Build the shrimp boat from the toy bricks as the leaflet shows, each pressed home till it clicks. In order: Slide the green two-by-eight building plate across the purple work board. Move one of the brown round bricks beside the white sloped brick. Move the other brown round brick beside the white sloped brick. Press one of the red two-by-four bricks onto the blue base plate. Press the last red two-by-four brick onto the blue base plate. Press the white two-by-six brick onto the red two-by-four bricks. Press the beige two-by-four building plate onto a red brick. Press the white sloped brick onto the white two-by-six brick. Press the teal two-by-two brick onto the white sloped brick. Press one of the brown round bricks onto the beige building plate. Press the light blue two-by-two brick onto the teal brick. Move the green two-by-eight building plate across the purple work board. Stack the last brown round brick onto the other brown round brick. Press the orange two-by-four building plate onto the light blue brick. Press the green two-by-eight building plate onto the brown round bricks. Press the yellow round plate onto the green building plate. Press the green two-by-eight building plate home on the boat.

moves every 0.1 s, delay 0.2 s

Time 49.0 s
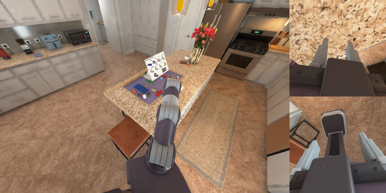C545 R601633228500600500524500403094e552535200 L554676413500600500599500512042e537583355 E576545

B567509546
B566509544
B563508542
B559508541
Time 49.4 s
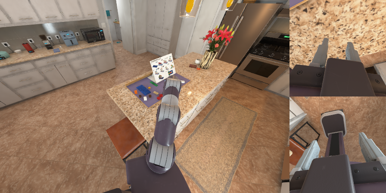C545 R601633228500600500524500403094e556535202 L554676412500600500599500512042e538583357 E576545

B555507538
B551507535
B547506532
B542505528
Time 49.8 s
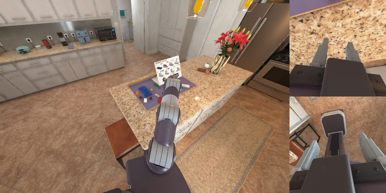C545 R601634227500600500524500403094e551535200 L553676412500600500599500512042e536583355 E576545

B537504525
B531504521
B525503517
B520502514
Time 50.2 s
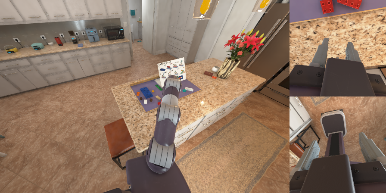C545 R601633227500600500524500403094e551535200 L553676412500600500599500512042e537583354 E576545

B513501509
B507501505
B504501502
B507501502
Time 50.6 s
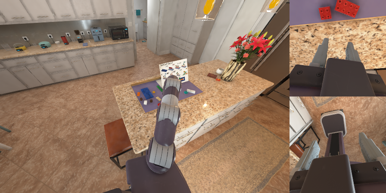C545 R600633227500600500524500403094e551535199 L553676412500600500599500512042e536583354 E576545

B515501503
B524503505
B532504507
B539505509
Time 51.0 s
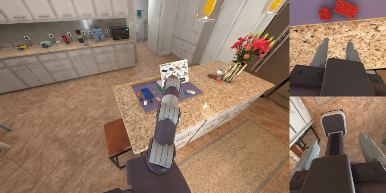C545 R602633228500600500524500403094e554535201 L555675412500600500599500512042e540583355 E576545

B546506511
B552507512
B557507513
B561507514
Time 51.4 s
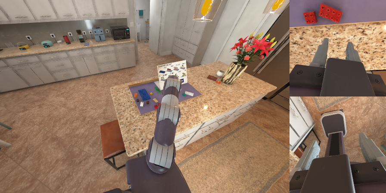C545 R601633228500600500524500403094e555535201 L554676412500600500599500511042e540583356 E576545

B564508515
B567509516
B569509516
B569509516
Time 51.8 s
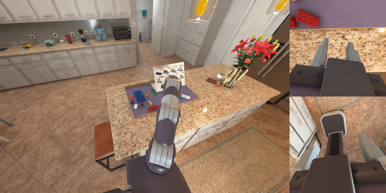C545 R601633228500600500524500403094e552535200 L554676412500600500599500512042e538583355 E576545

B568509516
B567509516
B563508515
B558508513
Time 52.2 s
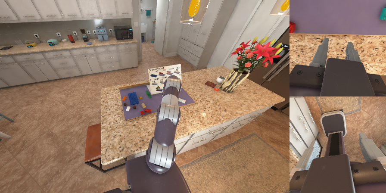C545 R601633228500600500524500403094e552535200 L554676412500600500599500512042e537583355 E576545

B554507512
B548506511
B543505510
B535505509
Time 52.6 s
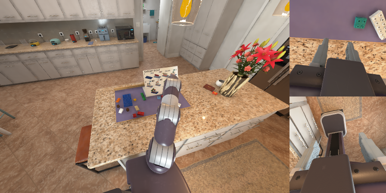C545 R601633227500600500524500403094e551535200 L553676412500600500599500512042e536583354 E576545

B528504507
B520502504
B512501502
hold
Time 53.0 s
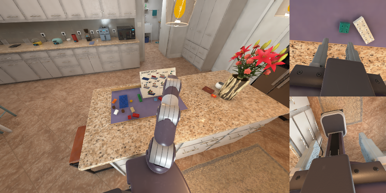C545 R600634227500600500524500403094e550535199 L553676412500600500599500512042e536583354 E576545

hold
hold
hold
hold
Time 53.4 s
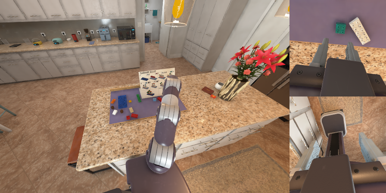C545 R601633227500600500524500403094e551535200 L553676412500600500599500512042e537582355 E576545

hold
hold
hold
hold
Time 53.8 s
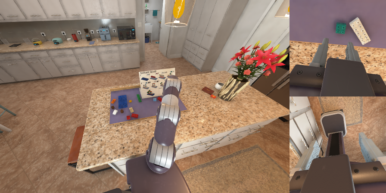C545 R601633227500600500524500403094e552535200 L554676412500600500599500512042e537583355 E576545

B500503500
B501512499
B503525497
B504533497
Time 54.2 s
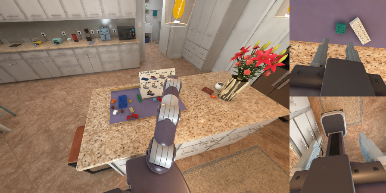C545 R601633228500600500524500403094e552535201 L554676412500600500599500512042e537583355 E576545

B503530497
B502518498
hold
hold
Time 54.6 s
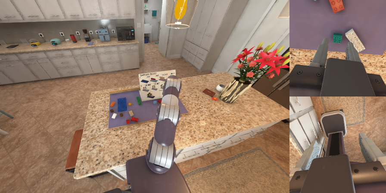C545 R601633227500600500524500403094e552535199 L554676412500600500599500512042e537583354 E576545

hold
hold
hold
hold
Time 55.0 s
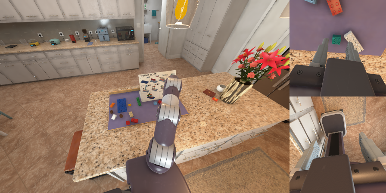C545 R601634227500600501523501403094e552535201 L554674412500600501599500511042e537582356 E576545

hold
hold
hold
hold
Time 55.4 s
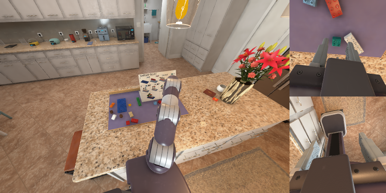C545 R601633227500600500524500403094e552535199 L554676412500600499599500512042e538583354 E576545

L492500495500498500500
L484502491500496500500
L474503486501492500500
L466504482502487500505
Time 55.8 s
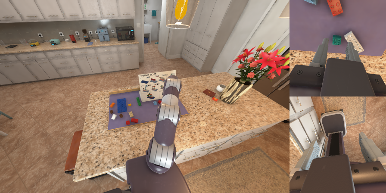C545 R601633228500600500524500403094e552535200 L553676412500600500599500513042e537582355 E576545

L459503479503483501500
L456501478503480501500
L455502477503478501500
L456504477502477502500
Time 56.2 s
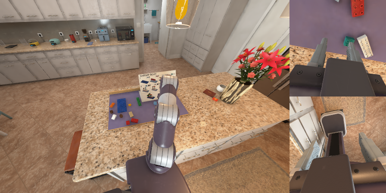C545 R601633227500600500524500403094e552535200 L539678405499600503596500530047e530575351 E576545

L457505476502476502500
L458506476502475503505
L458505476502475503500
L458504477502476503500
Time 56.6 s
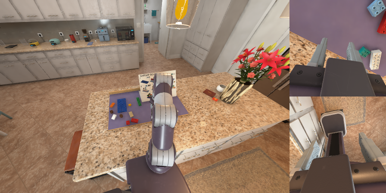C545 R601633227500600500524500403094e552535200 L521680396496600506580499560047e521569347 E576545

L457504477502476503500
L457505477502477504500
L456506475501478504500
L457506474500480503500
